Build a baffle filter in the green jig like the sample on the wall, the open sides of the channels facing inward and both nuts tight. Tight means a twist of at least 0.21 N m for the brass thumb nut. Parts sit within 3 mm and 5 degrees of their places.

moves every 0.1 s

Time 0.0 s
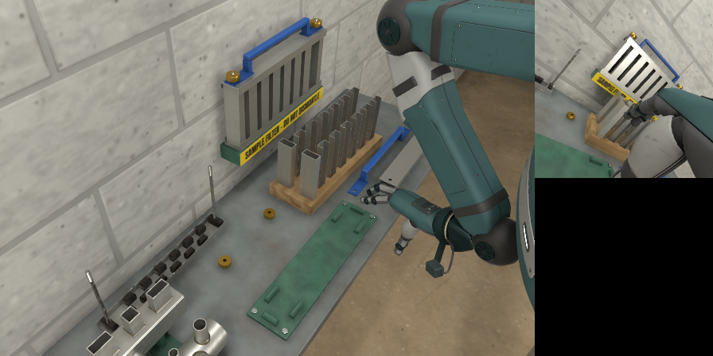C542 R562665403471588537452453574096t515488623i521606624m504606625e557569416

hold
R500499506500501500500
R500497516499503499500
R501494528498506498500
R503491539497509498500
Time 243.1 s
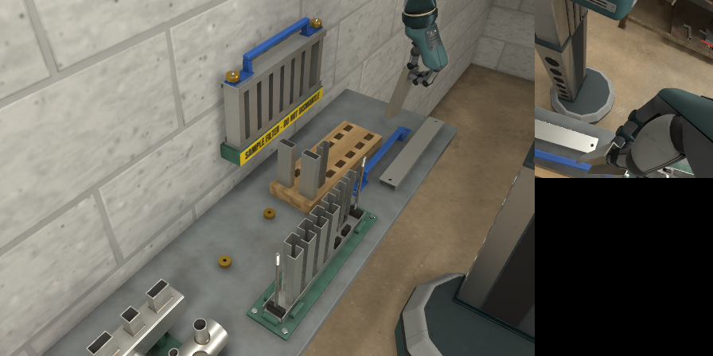C542 R586622474485589543561543433000t515536625i521548621m506548619e651523451

R519484497489471494500
R513488498491478496500
R507493499495488497500
hold
hold
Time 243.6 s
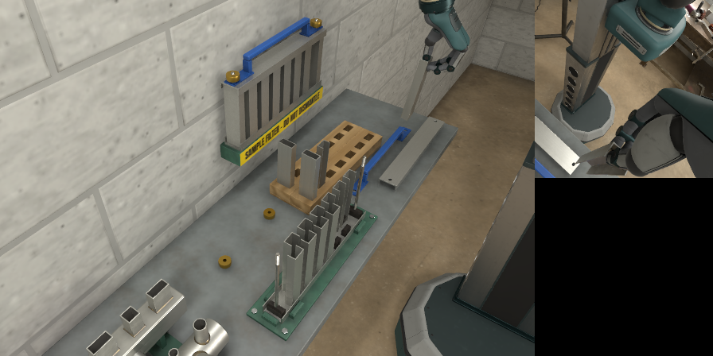C542 R592617473480595525583531453000t515536625i521548621m506548619e655521451

hold
hold
hold
B506500500
B516500500
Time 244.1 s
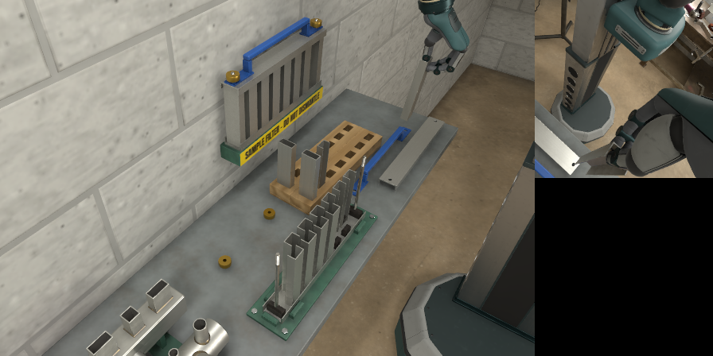C542 R592617473480595526582530452000t515536625i521548621m506548619e655521451

B528500500
R498500496 B539500500
B549500500
B557500499
B563500499
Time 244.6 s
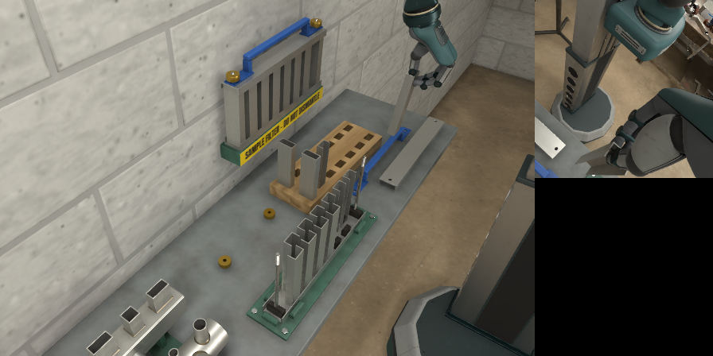C542 R581617458480595526582531452000t515536625i521548621m506548619e642521433

B567500500
B569500500
B569500500
B566500500
B561500500
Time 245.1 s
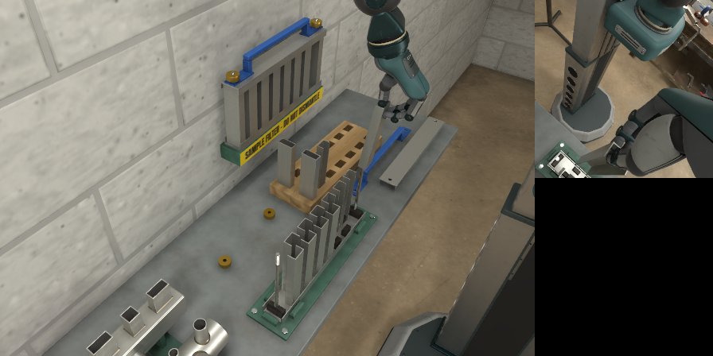C542 R559617426480594526582530452000t515536625i521548621m506548619e622521405

B554500500
B546500500
B536500500
B525500500
B513500500
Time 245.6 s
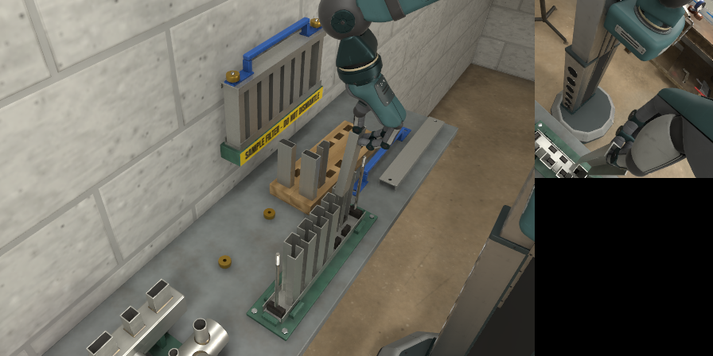C542 R545617408480594526582530452000t515536625i521548621m506548619e609521387

hold
hold
hold
hold
R500501501
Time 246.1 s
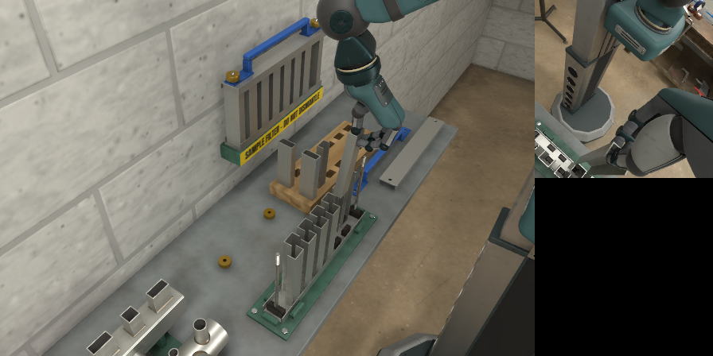C542 R545617408480595526582530452000t515536625i521548621m506548619e608521386

R504505508498500499500
R509511517497499498500
R511522521496499497500
R511533521496500497500
R508544514497500497500
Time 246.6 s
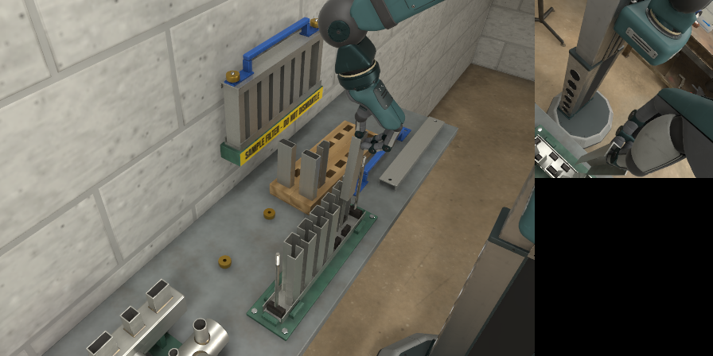C542 R550626416483596520584525451000t515536625i521548621m506548619e604524391

R504551507
R501553502
R499549501500500500500
R498540502
R496532503
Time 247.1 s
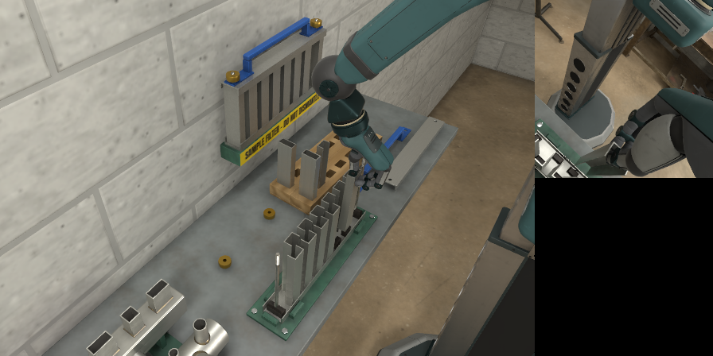C542 R550652418485597518584522451000t515536625i521548621m506548619e591533397

R495526503
R495521503
R497512502501501501500
hold
hold
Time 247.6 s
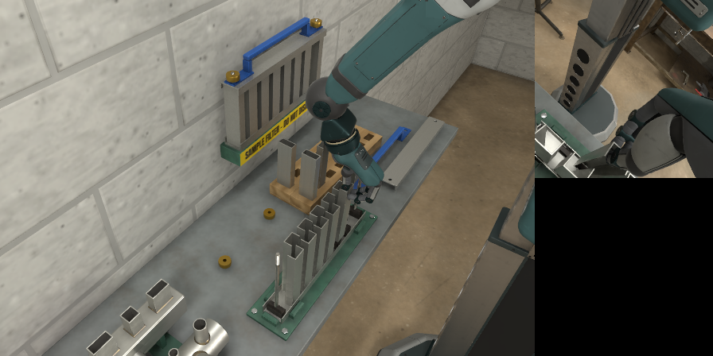C542 R548661420485597519584523450000t515536625i521548621m506548619e586538399

hold
R500500500
R498501501499499499500
R497501502
R498502501
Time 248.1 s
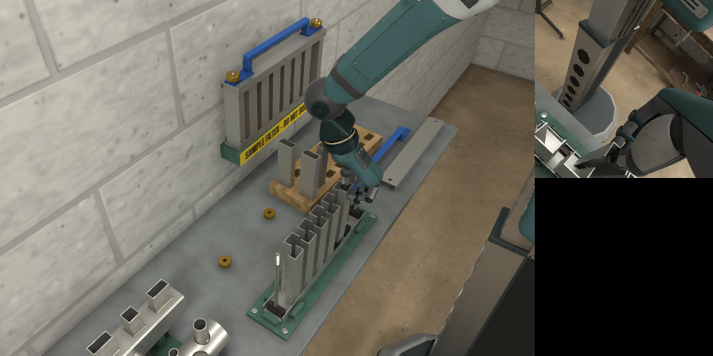C542 R548661420486597518584522451000t515536625i521548621m506548619e585539400

R500504500
R500505500
R500505500
R500504500
R500504500
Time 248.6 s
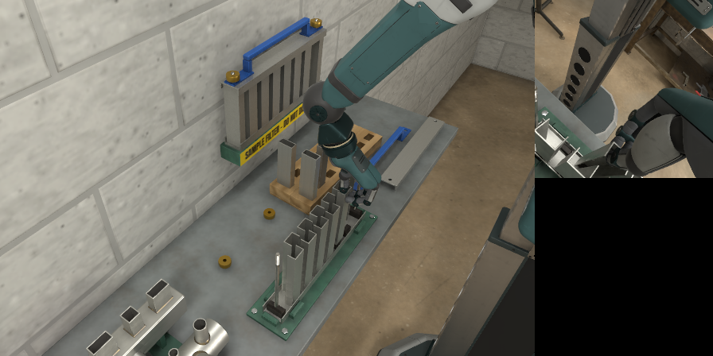C542 R548664420486597518584522451000t515536625i521548621m506548619e584541400

R500505500
R500505500
R500505500
R501505499
R501505499
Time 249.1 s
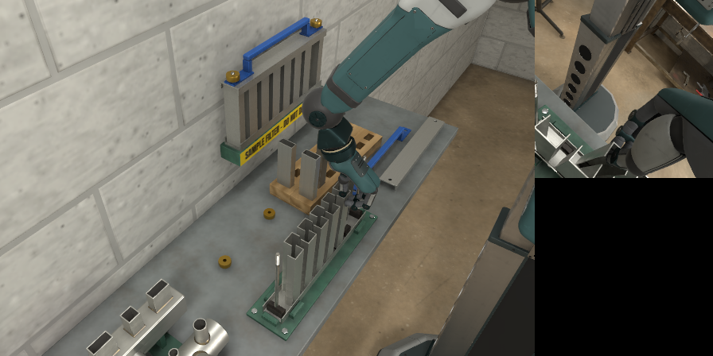C542 R548667420486597518584522451000t515536625i521548621m506548619e582542401

R500505500
R500504500
R500504500
hold
R500501500
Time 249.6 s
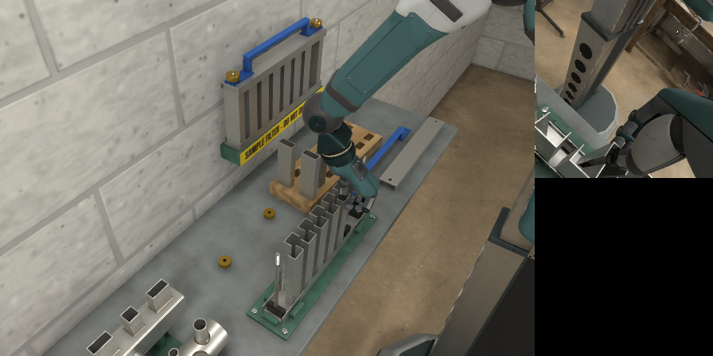C542 R548669420485597518584522451000t515536625i521548621m506548619e581543401

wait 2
Rt502493500i500503502m500503503
Rt504494499m500504503
Rt506495499i500503502m500505504
Rt502491500m500502501
Rt497490500i500499500m500499499
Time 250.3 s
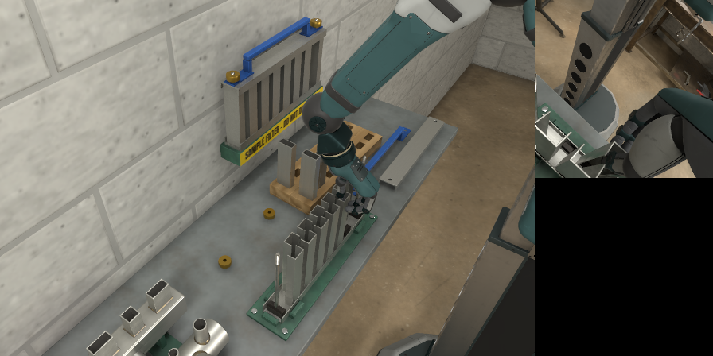C542 R548669420485597518584522451007t520529624i521551623m506552622e581543401

Rt496493500m500498499
Rt497498500m499499500
hold
hold
R500491500
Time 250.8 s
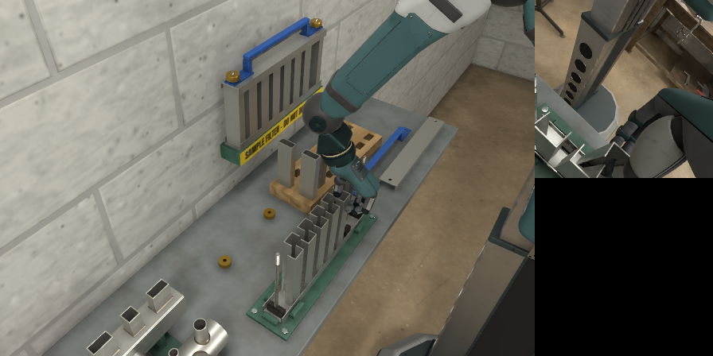C542 R548669420485597518584522451012t516523624i521550623m505550622e581543401

R500482500
R500473500
R500469500501502500500
R495473499504507500500
R490482499508514501500
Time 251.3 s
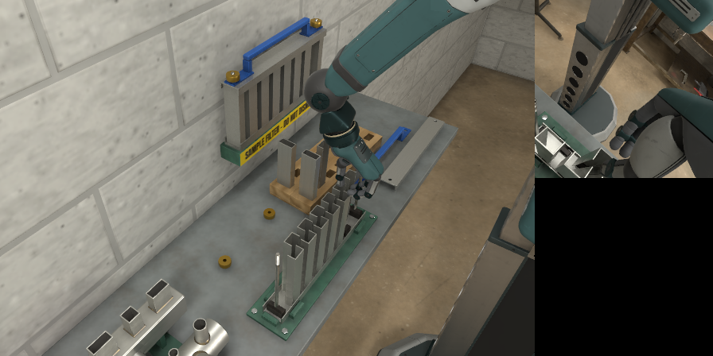C542 R547656420486597521582523448012t516523624i521550623m505550622e587537398

R484492499512522502500
R479498498515530503500
R476501498516535505500
R474501498516538506500
R474501499514540507500
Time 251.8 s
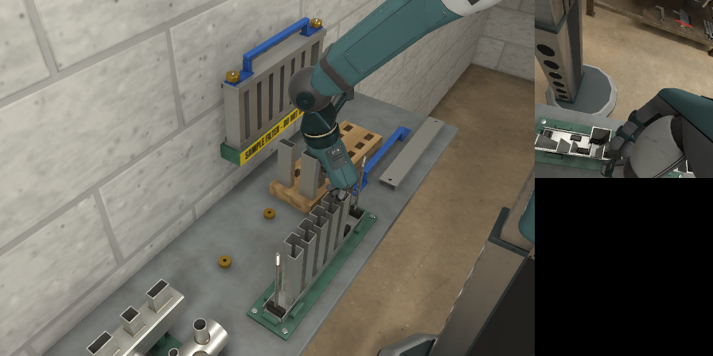C542 R537654420500587549543544422012t516523624i521550623m505550622e585538395

R473501500513541507500
R474501500511541508500
R474501500509541508500
R474500500508541509500
R475500500506541509500
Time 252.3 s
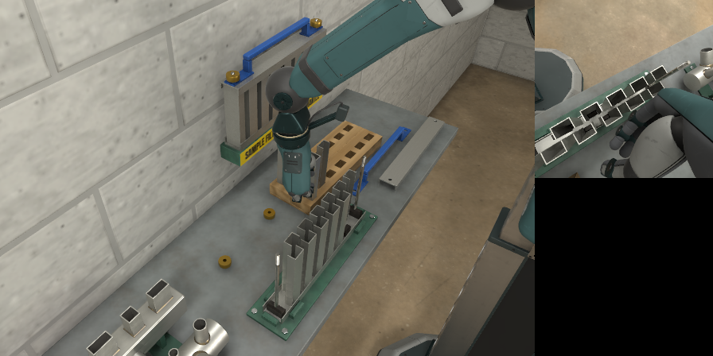C542 R524654419529579554475561424012t516523624i521550623m505550622e580543395

R476499500505542510500
R476499500503542510500
R476499500502542510500
R476500500500542511500
R476499500499541511500
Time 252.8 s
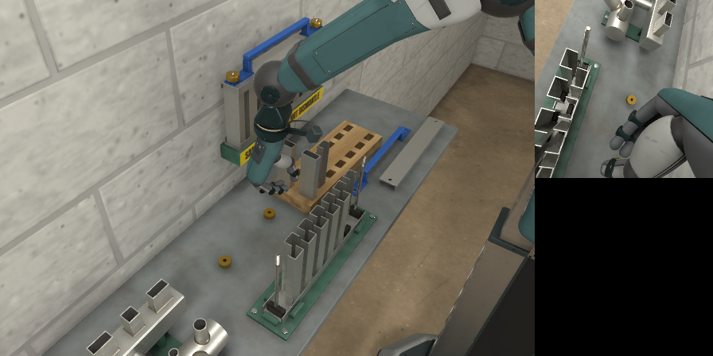C542 R511654418547584527422554468012t516523624i521550623m505550622e578545396

R478499500498541511500
R479499499496541512500
R479500498495541512500
R480499498494538512500
R482500498493535512500
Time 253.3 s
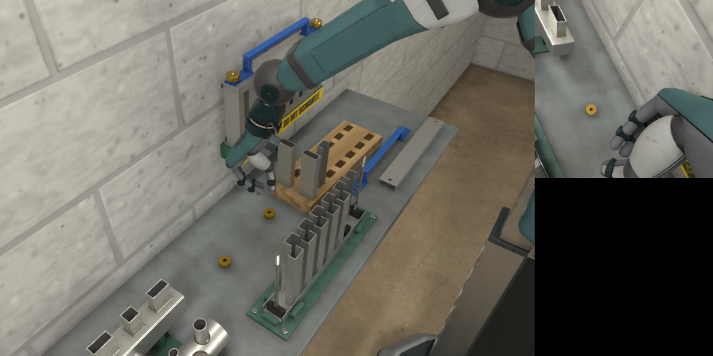C542 R500654416535593488412537529012t516523624i521550623m505550622e578545397

R487503498494527510500
R491507499495519507500
R495513499497510504500
R498518500499504501500
R500513500
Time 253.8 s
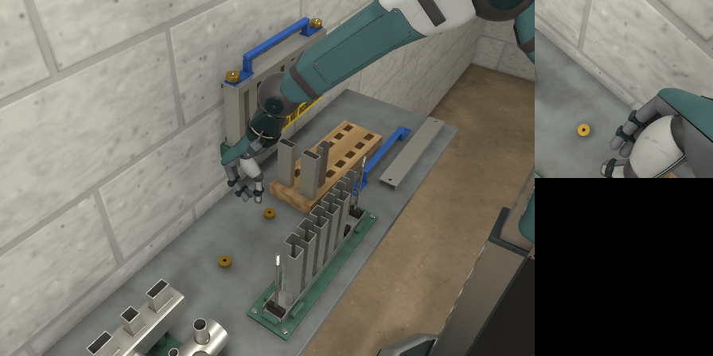C542 R495659415519594473421531552012t516523624i521550623m505550622e577547397

hold
hold
hold
R500500500
B494500500
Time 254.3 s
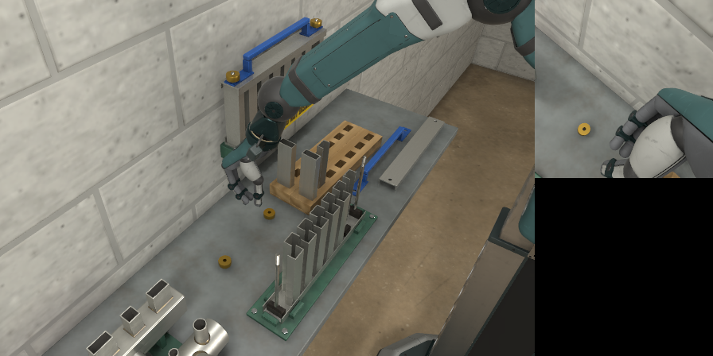C542 R495660415519594473421531552012t516523624i521550623m505550622e576548397

B483500500
B469500500
B457500500
B448500499
B441500499
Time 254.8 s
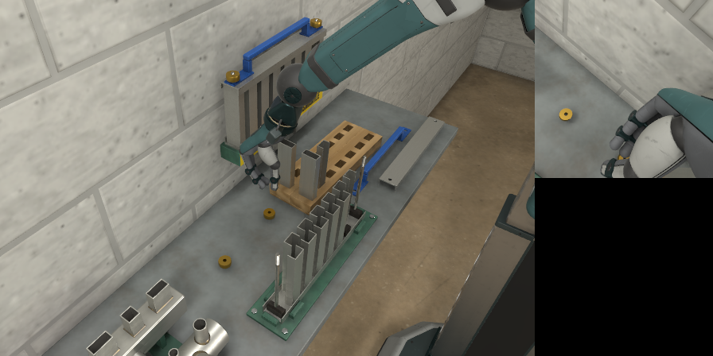C542 R503660427519594473421531552012t516523624i521550623m505550622e586548411

B436500500
B433500500
B433500500
B436500499
B442500500
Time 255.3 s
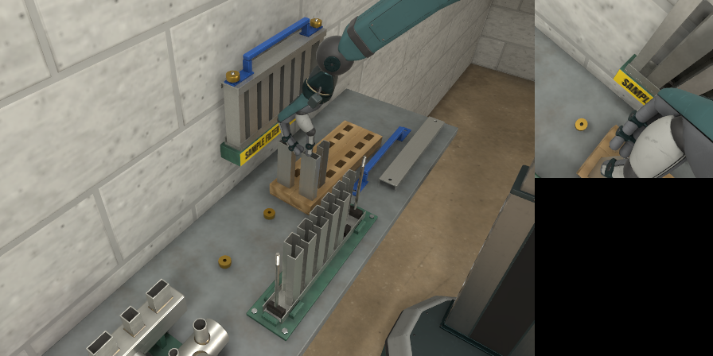C542 R525660457519594473421531552012t516523624i521550623m505550622e606548439

B450500500
B460500500
B472500499
B484500500
hold
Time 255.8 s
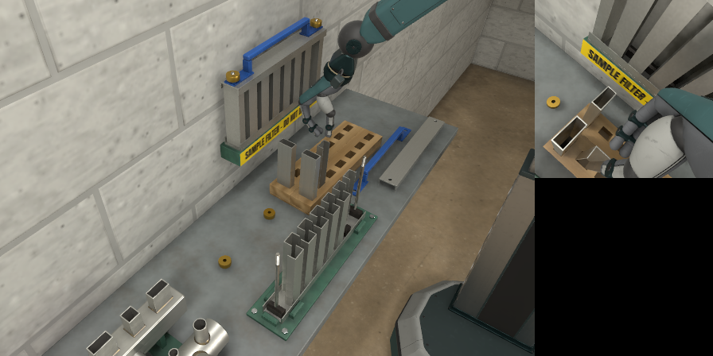C542 R536660472519594473421531552012t516523624i521550623m505550622e617548454

hold
hold
hold
hold
R498505497
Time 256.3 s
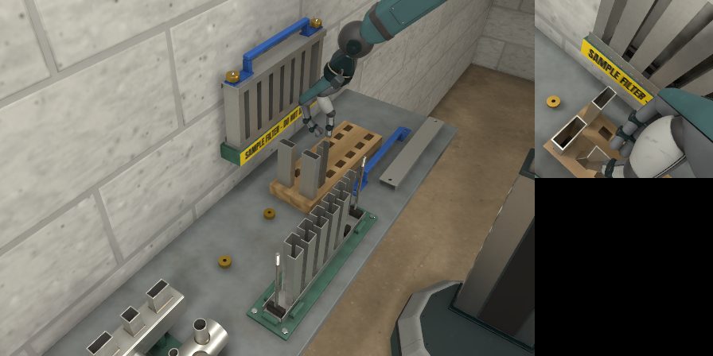C542 R536660472519594473421531552012t516523624i521550623m505550622e617548454

R496511495
R497515496
R499517499
R500518499
R500516500500500501500
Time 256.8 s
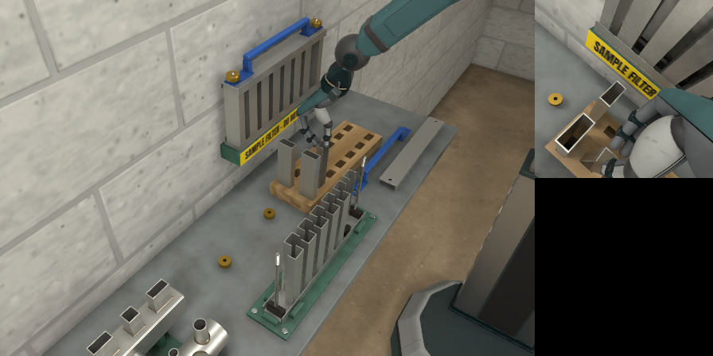C542 R534668471519594473421531552012t516523624i521550623m505550622e614552454

R500510500
hold
hold
hold
Rt497504502i500496498m500492495
Rt498505501
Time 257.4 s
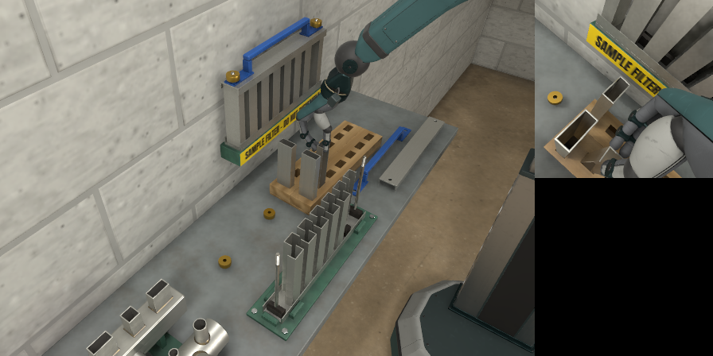C542 R534670471519594473420531552010t515524625i521549622m504548620e613554455

Rt499507501i500496498
Rt501511499i500498498m501497497
Rt501512498
Rt502514497i499498498m500498497
Rt502515496i499497497
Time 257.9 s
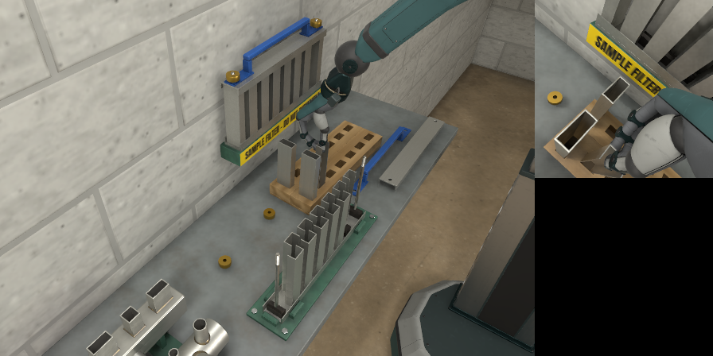C542 R534670471519594473420531552000t515532626i521545620m506545617e613553455

Rt501516495i499496497m499496496
Rt501518494i500494496
Rt500518494
hold
hold
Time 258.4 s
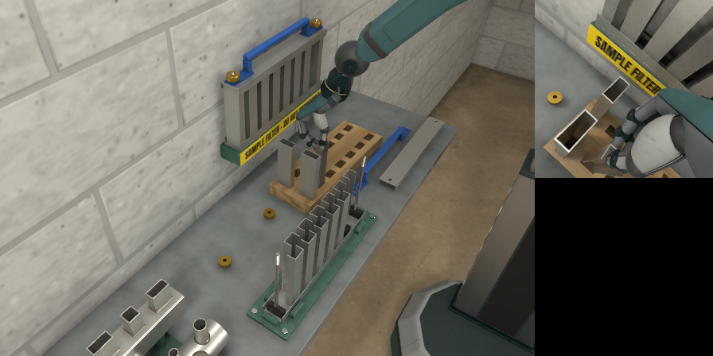C542 R534670471519594473420531552000t514534625i522545619m505545616e613553455

R500491499
R501482499500499499500
R502474499501496499500
R504473498502491497500
R508475496505481494500
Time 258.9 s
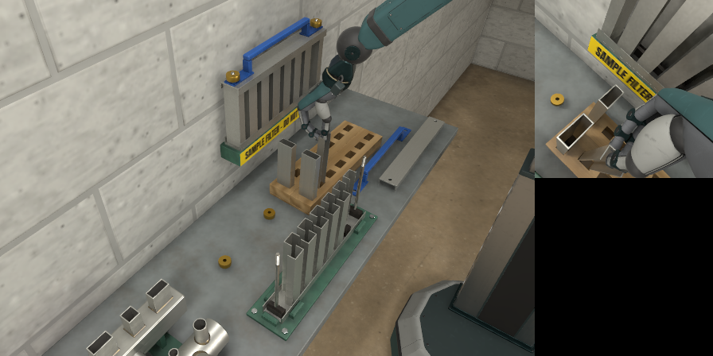C542 R535663471520595475419531549000t514534625i522545619m505546616e616548453

R513478494506471491500
R517480493507465489500
R519481493507461489500
R520482492506459489500
R520481492505458489500
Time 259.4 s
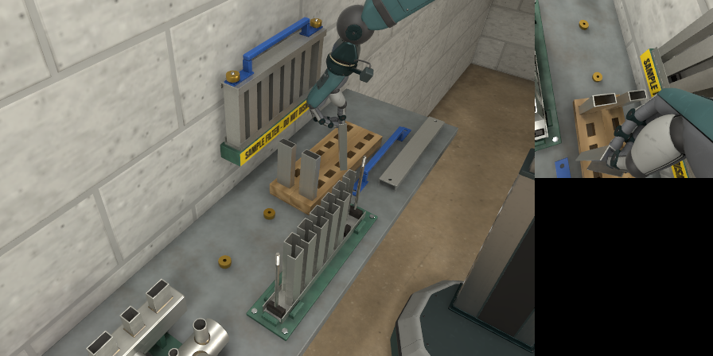C542 R545651469543590509410544497000t514534625i522545618m505546616e620543450

R521481492504458489500
R522481492503458489500
R523482492502458490500
R523481493500458490500
R524481493499458490500
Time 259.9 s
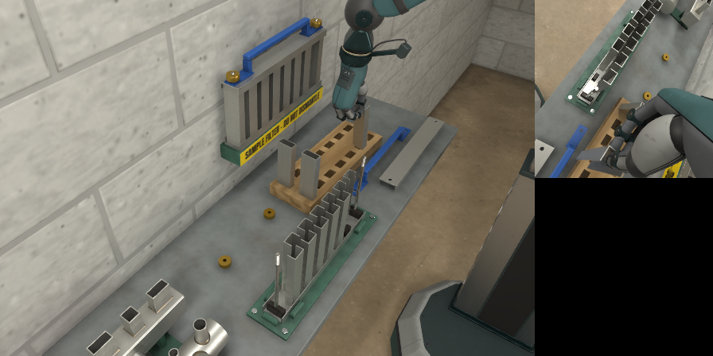C542 R556641466536581546444558441000t514534625i522545618m505546616e625537446

R524481494498458490500
R524480494497458491500
R525480495496458491500
R526480495494458491500
R526479496493459491500
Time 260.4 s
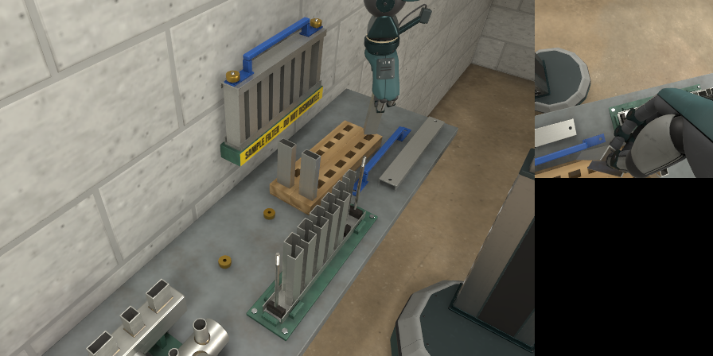C542 R566632464510580559503559419000t514534625i522545618m505546616e634529443

R525479496492459491500
R525479496490460491500
R524479497489461492500
R523480497488464493500
R519484497489471494500
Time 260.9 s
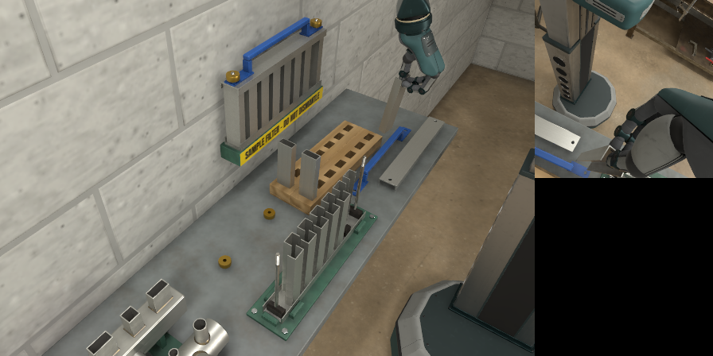C542 R579620462482590538570539440000t514534625i522545618m505546616e645523441

R514488498491478495500
R507493498495488497500
hold
hold
hold
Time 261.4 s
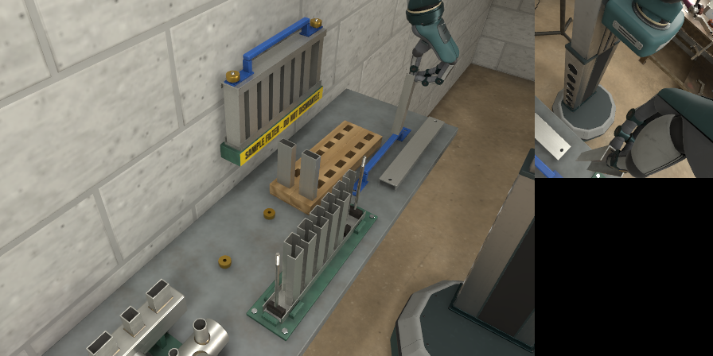C542 R583617461479594527583532454000t514534625i522545618m505546616e648522441

hold
B506500500
B518500500
B531500501
B542500501
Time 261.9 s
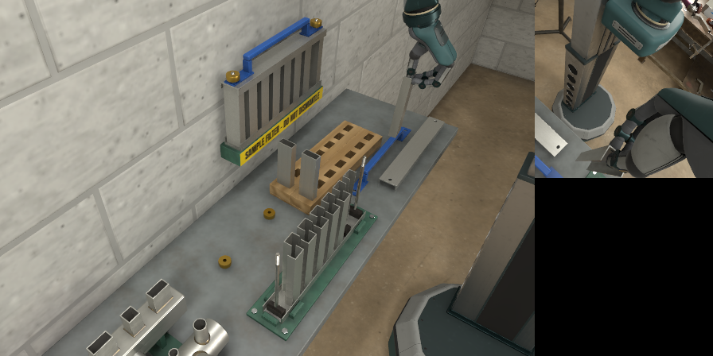C542 R579617456479594527583532453000t514534625i522545618m505546616e644522436

B552500501
B560500501
B565500502
B567500502
B566500502
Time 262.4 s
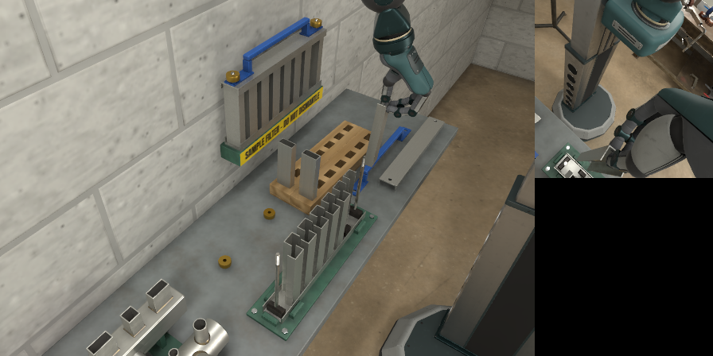C542 R563617433479594527583532454000t514534625i522545618m505546616e626522411

B562500501
B555500501
B547500501
B536500501
B524500500
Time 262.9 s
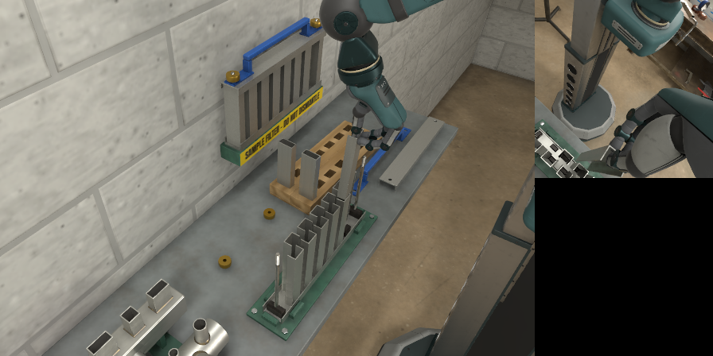C542 R545617407479594527583532454000t514534625i522545618m505546616e610522388

hold
hold
hold
hold
hold
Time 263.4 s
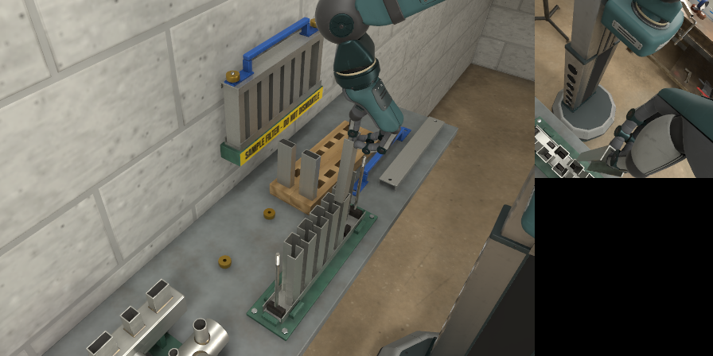C542 R544617406479594527583532454000t514534625i522545618m505546616e609522386

hold
hold
R505501509499501500500
R509504518499502500500
R515506528498503500500
